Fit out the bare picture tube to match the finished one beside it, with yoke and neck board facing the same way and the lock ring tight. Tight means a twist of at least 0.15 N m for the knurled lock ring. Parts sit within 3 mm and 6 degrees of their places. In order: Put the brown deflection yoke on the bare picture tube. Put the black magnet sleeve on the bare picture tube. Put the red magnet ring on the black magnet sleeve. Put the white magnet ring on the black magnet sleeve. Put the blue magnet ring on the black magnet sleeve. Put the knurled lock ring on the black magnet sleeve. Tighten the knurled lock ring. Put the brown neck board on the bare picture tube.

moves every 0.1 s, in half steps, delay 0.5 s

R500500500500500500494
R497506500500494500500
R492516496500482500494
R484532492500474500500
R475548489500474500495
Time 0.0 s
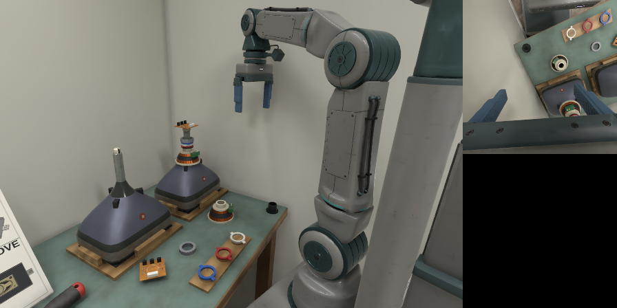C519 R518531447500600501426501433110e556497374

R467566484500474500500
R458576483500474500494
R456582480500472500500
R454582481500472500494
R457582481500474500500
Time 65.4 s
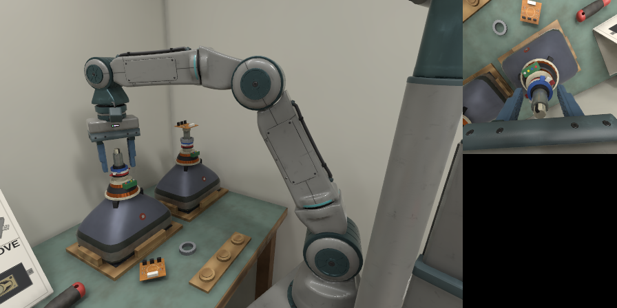C519 R430562406500600501417501444055e513509385

hold
hold
hold
R509498499500486500500
R524498495500470500500
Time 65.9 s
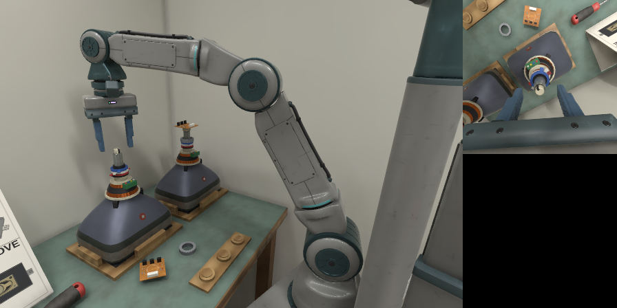C519 R430549406500600501417501444055e512510385

R545494490500462500500
R561494486500462500503
R573504482500464500500
R582518481500464500500
R578536482500462500500
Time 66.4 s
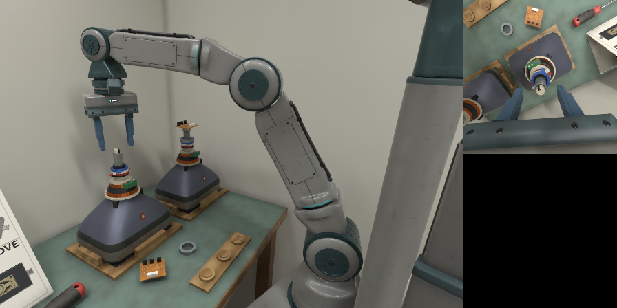C519 R431548406500600501421501438055e512509385

R569552483499462498500
R557566487499462498500
R551572488500464500500
R551574488500464500500
R549576490500464500500
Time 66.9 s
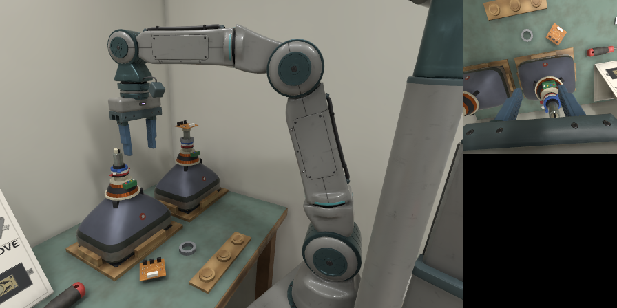C519 R449550402500600502446501416058e529502381

R545576490500462500500
R543578491500462500500
R536582492500464500500
R530584494500464500503
R521586495500462500500
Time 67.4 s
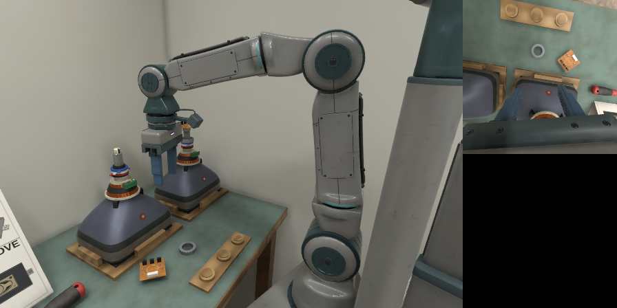C519 R463568399499600501477501403058e543498375

R515586497500462500500
R509582499500464500500
R503574500500464500500
R500560500500462500500
R500548500500464500500
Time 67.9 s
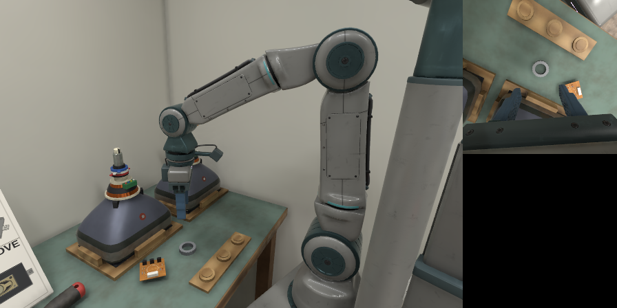C519 R472589398499600501511501401061e548498373

R500534500500472500500
R502522499500482500500
R500510500500490500500
R500502500
hold
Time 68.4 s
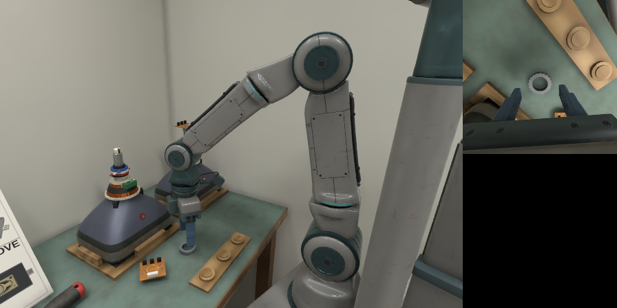C519 R474608398499600500543501410061e540499377

hold
R500504500
R500512500500500500496
R500518500
R499522498500500500497
R499518498
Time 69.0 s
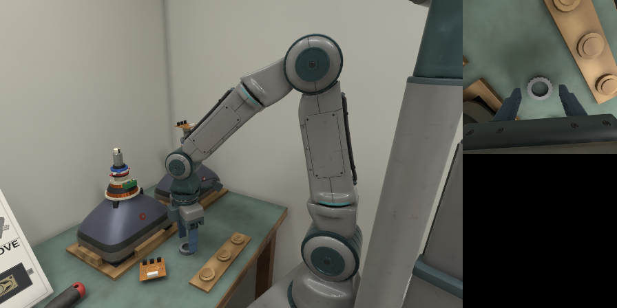C519 R473613399499600500554501416061e537500379

R500512500
hold
hold
R500500500500500500492
hold
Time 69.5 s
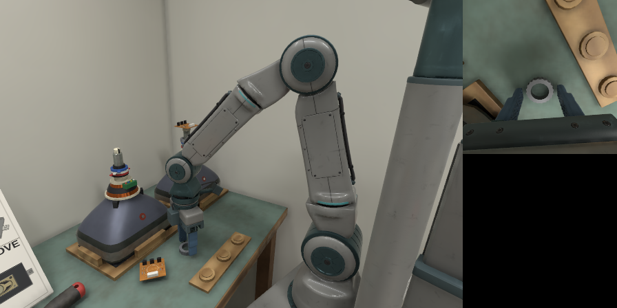C519 R473616398499600500554501416056e534500380

R500500500500500500492
hold
R500500500500500500492
hold
hold
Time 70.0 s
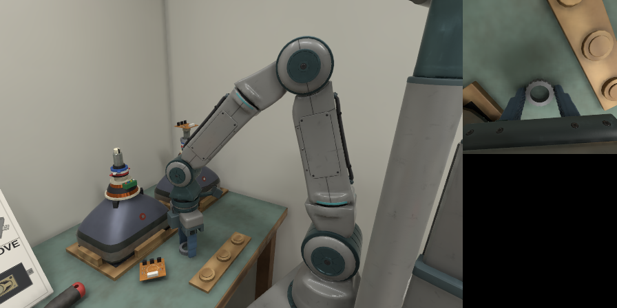C519 R473617398499600500554501416048e533501380

R500496500
R500490500
R500482500500496500500
R500474500500488500500
R500464500500480500500
R500454500500476500500
R498446501500472500500
R498444501500472500500
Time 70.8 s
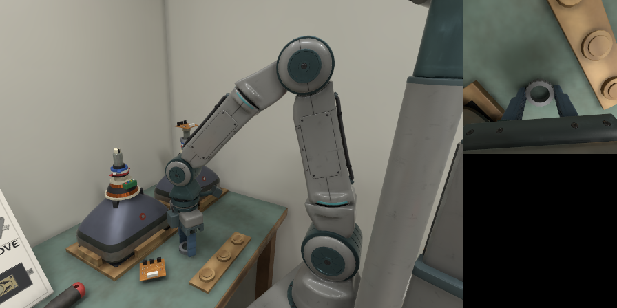C519 R473617398499600500554501416044e534500380

R494442502500472500500
R492440503500472500500
R488440504500472500500
R485442503500472500500
R481444504500472500500
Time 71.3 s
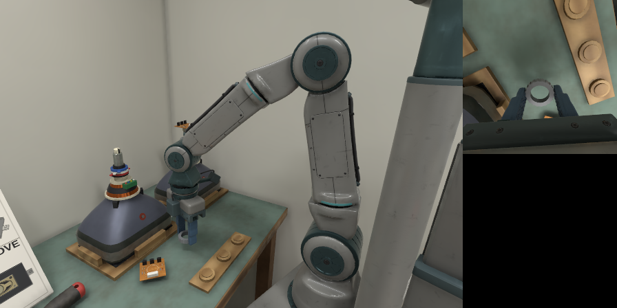C519 R473607399499600500568501426044e540499377

R476444505500472500500
R473446507500472500500
R473446507500472500500
R471448508500472500500
R471448508500472500500
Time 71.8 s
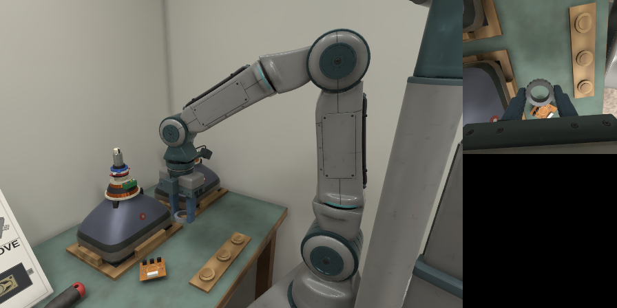C519 R470591400499600500584501446044e545498374

R469450508500472500500
R469450508500472500500
R469448508500472500500
R469448508500472500500
R469450508500472500500
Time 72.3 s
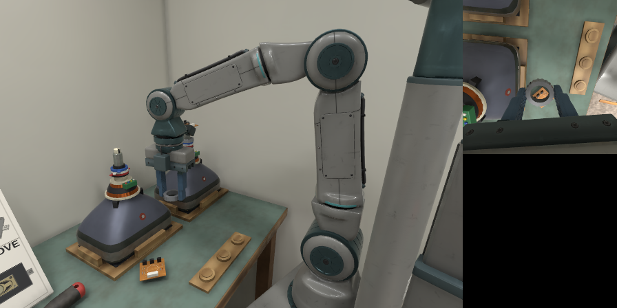C519 R463577401499600499595501469044e544498375

R470450509500472500500
R470450509500472500500
R467452509500472500500
R463456509500472500500
R458460510500472500500
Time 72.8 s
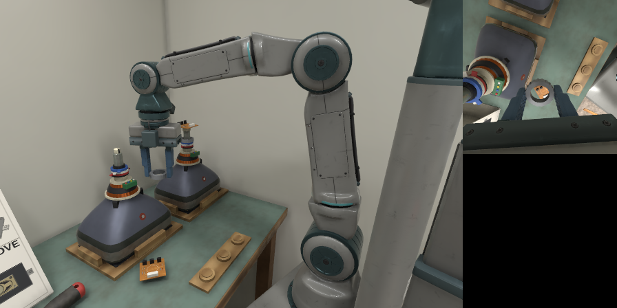C519 R454563403499600499600501494044e539499378

R454466511500472500500
R449474512500472500500
R449484512500472500500
R454492511501472502500
R461498508501472502500
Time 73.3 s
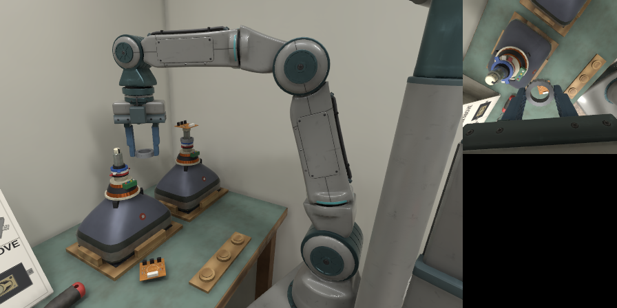C519 R445551406500600499598501519044e531501382

R469500508500472500500
R479502505500472500500
R485504503500472500500
R494510502498472501500
R497518502498472501500
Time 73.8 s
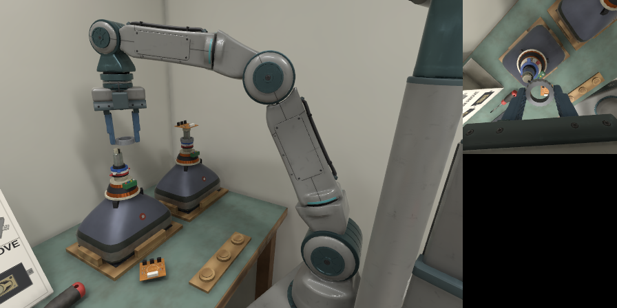C519 R432545408500600499590500543044e517507388

R501526502500472500500
R502528499500474500500
R500532500500484500500
R500530500
R500526500
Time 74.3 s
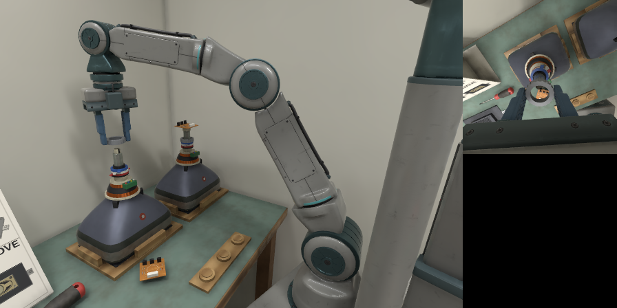C519 R426546409500600499576501565044e512511391

R500522500
R500520500
R500516500
hold
hold
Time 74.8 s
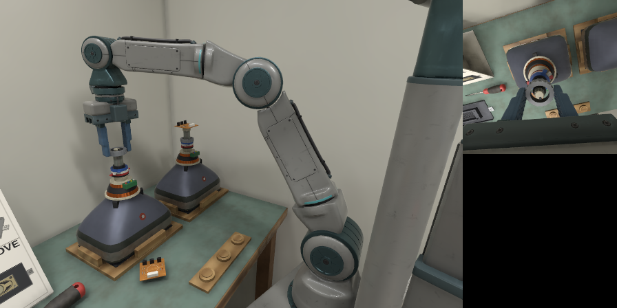C519 R426553409500600499564501577044e513510391

hold
R500504500
R502508499
R502508499
R500506500
